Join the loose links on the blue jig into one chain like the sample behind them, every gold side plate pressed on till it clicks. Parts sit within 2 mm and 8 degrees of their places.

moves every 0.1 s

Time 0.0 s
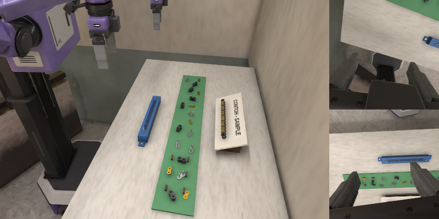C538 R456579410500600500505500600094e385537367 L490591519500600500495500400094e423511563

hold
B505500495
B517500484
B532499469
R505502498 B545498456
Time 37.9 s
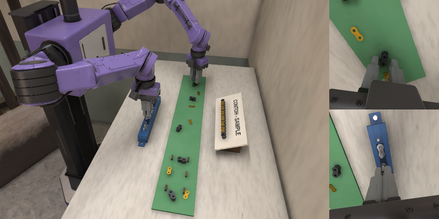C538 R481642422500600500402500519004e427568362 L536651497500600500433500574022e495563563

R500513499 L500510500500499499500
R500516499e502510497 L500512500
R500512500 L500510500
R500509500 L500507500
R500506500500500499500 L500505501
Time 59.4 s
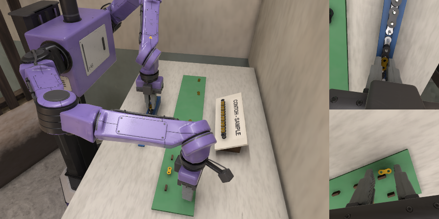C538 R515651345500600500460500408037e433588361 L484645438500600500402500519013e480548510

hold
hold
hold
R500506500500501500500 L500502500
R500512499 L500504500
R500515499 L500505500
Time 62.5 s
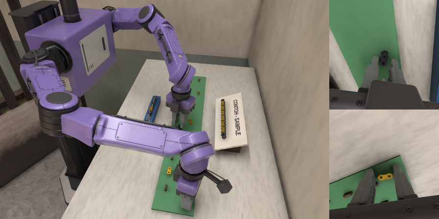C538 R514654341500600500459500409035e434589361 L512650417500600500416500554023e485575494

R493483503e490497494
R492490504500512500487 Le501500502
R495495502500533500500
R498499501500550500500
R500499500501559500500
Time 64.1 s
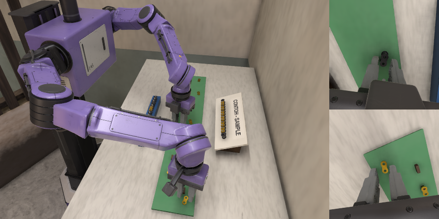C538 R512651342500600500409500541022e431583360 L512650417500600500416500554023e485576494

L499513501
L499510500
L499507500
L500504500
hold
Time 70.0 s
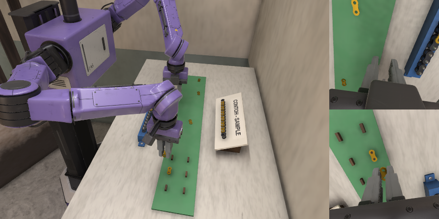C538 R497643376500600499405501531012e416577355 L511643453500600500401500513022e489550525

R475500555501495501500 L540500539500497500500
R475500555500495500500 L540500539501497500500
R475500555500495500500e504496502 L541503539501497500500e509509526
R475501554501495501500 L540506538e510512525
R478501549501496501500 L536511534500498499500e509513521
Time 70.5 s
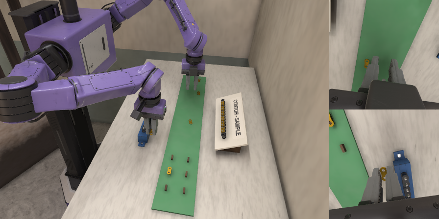C538 R486643399501600499403501524012e416575355 L528643469499600500400499509022e494554538

R482502540501496501500 L528515527500498499500e507512514
R487503529501497500500 L519516518500498499500
R491505517501498500500 L510514509
R495505509 L504510503
R498504503500499500500
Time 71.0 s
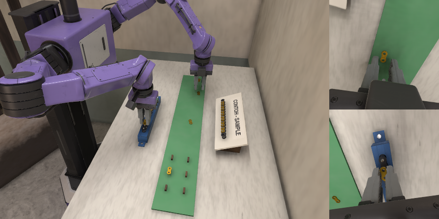C538 R480644414500600500402500519012e420573357 L538650479500600500400500507022e496558542

hold
hold
hold
R500502500 L500506500500499500500
R500504500 L500512501
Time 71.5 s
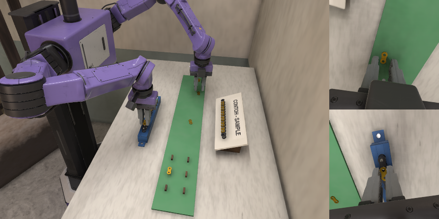C538 R480645414500600500402500519012e420573357 L538652479500600500400500506022e496559542

R500506500 L500515501
R500505500 L500513500
R500503500 L500509500
L499506500
hold
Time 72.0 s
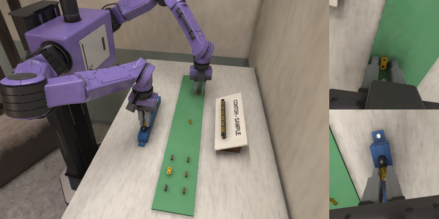C538 R480647414500600500402500519012e421574357 L538657479500600500400500506022e497561541

hold
hold
R500501500500500500514 L500500500500500500487
R500501500500500500510
hold
L500500500500500500496
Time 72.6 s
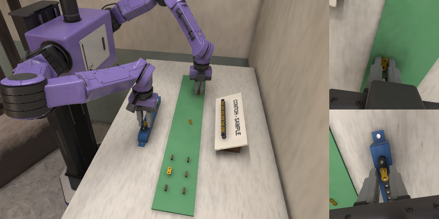C538 R480647414500600500402500519022e421574357 L538657479500600500400500506013e497561541

R500498500 L500498500
R501492498 L500489500500500500496
R503485494 L498479499
R509487481 L489470494500501500500
R514493468 L477466489e489480504
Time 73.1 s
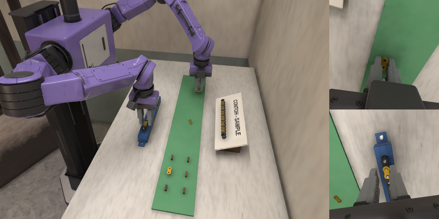C538 R481643412500600500402500518022e419573357 L537650479500600500400500506013e496557541

R519499458 L463473481501503501500
R520500455 L454484476501503501500
R520500455e494509496 L449494473500504501500
R520500455e497509497 L447498473500504500500
R520500456 L446499473500504500500
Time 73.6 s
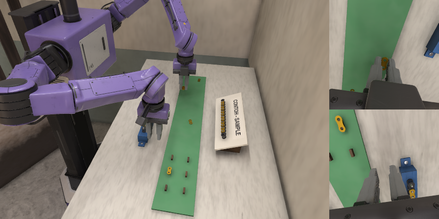C538 R489643393500600501402500519022e415576355 L519643469500600500401500510013e490549538

R521500456 L447500473500504501500
R521502456 L448500473500504501500e489491479
R520505457 L450500475500503501500e490493479
R517510463 L457501479500503500500
R513513471 L466501483499503500500
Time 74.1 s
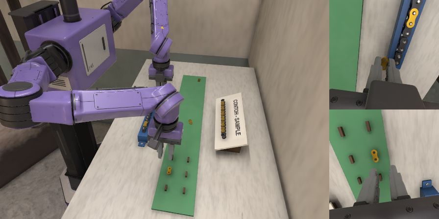C538 R499645371500600501402500519022e418578355 L493643456500600501401500517013e484544527

R508514483 L478504489
R505512492 L488505494
L495505498500501501500
R501503500
hold
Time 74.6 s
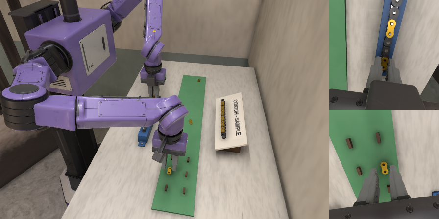C538 R501649367500600500402500519022e419580355 L487645453500600500402500519013e483544523

hold
hold
R500505500 L501502500
R500511499 L501504500500499500500
R499513499 L500506500
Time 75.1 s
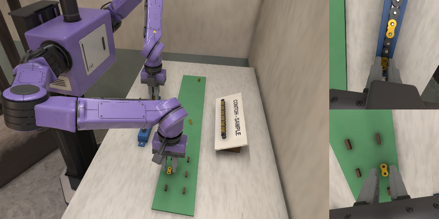C538 R501652366500600500402500519022e419580355 L487646453500600500402500519013e483544523

R499511500 L500505500
R500507500 L500504500
R500505500
hold
hold
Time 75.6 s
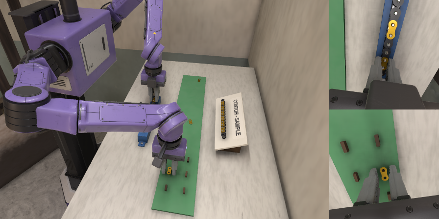C538 R501655366500600500402500519022e420581355 L487647453500600500402500518013e484544522

hold
R500500501500501500487 L500500501500500500514
L500500501500500500509
hold
R500500500500500500496 L500500500
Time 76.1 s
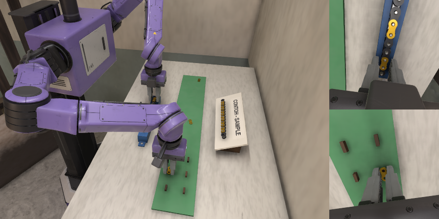C538 R501655367500600500402500519012e420581355 L487647453500600500402500518022e484544523

R500498500500500500496 L500499500
R500490500 L501492501
R499479502e498495500 L505485505
R495471513e494494499 L516486516
R490470527 L528493529
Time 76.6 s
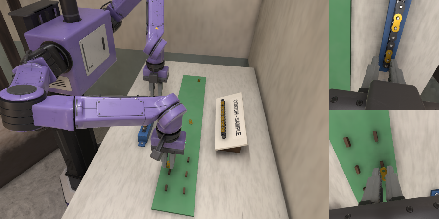C538 R500647369501600500402501520012e418580355 L491643457500600500402500518022e483543526

R485478542 L536499537500501500500
R482489552 L539500540500502500500e510506538
R480497557 L539500540e509508538
R479499558 L539500540e508509537
R478500558501499501500 L539501540501501500500
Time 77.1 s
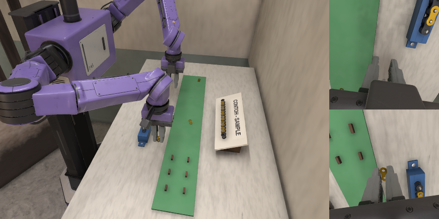C538 R492643393501600499402501520012e417576355 L509643475500600500402500520022e488546543

R478500558 L539500540500502500500
R479501557e515491508 L539500540
R481501554e518491510 L539500539500501499500
R483501546e517492510 L538500539501501499500
R486501536e515493509 L539501539501501499500
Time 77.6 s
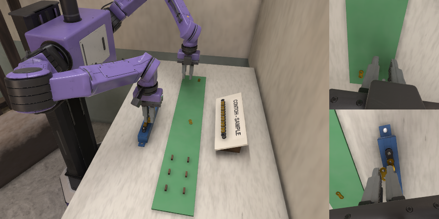C538 R483643417500600499402500519012e424571359 L527643493500600500403500523022e489551558

R491504524 L539504539501502500500
R495506514 L537508538
R498505506 L531513532
L523516524500501499500e505516510
L513515513
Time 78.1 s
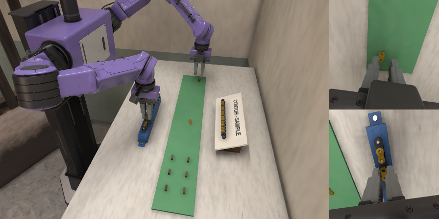C538 R481645422500600500402500519012e427571361 L541647507499600500403499525022e491558565

L506512506
L502507501
hold
hold
hold
R500503500 L500506501
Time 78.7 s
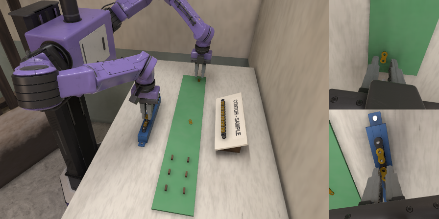C538 R481645422500600500402500519012e427571361 L542650509500600500403500525022e492560566

R500505499 L500512501500501500500
R500506499 L500515500
R500505499500501500500 L500513500
R500504500 L499509500
L499506500
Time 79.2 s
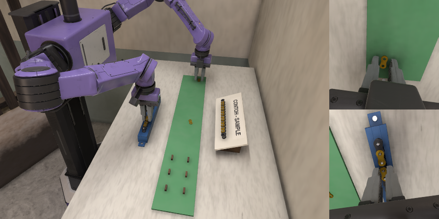C538 R481647422500600500402500519012e427571361 L542656509500600500403500526022e493562565

hold
hold
hold
R500500500500500500515 L500500500500500500487
R500500500500500500510
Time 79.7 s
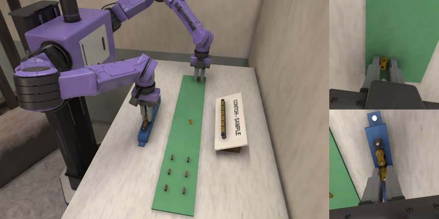C538 R481647422500600500402500520012e427571361 L542657509500600500403500526019e494562565

hold
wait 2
R500500500
R500499500 L500500500
R500490500 L500491500
R500479498500500500540 L499480499
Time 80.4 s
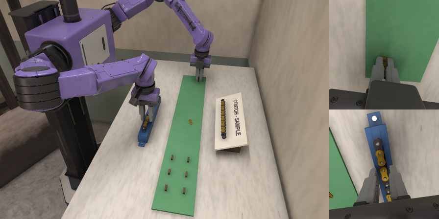C538 R481646422500600500402500520022e427571361 L542656509500600500403500526007e493562565

R500467491500500500540 L492469491e493487502
R499461481500500500540 L482466481500499500500
R498463467500500500536e471498489 L471473468
R498471455e467506487 L463484457
R498482447e466513486 L458493452501499501500
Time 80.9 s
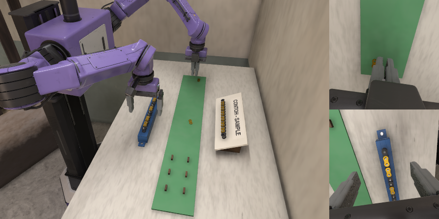C538 R481632414500600500402500520094e416568357 L535644501501600500403501525007e490554562

R499490444e469515488 L457498450500498501500
R498496443 L456499451
R498499443 L456500451499498500500
R498500442 L456500452
R498501442 L456500451500499500500e496492459
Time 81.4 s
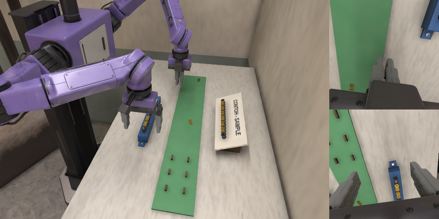C538 R480628385500600501402500519094e402576353 L513643476501600500403500522007e489547545

R498501442 L456500451500499501500
R498501444 L457500451
R498500451 L459500454499498500500
R498500461 L462500457499498500500
R499500473 L468500464e491501468
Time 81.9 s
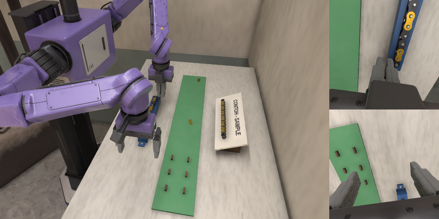C538 R479628361500600501402500519094e396580351 L493643454500600501402500520007e484544525

R500500483 L475501472e494503476
R500500492 L484504482
R500500497 L491506491
L496505496
L499502499500499500500
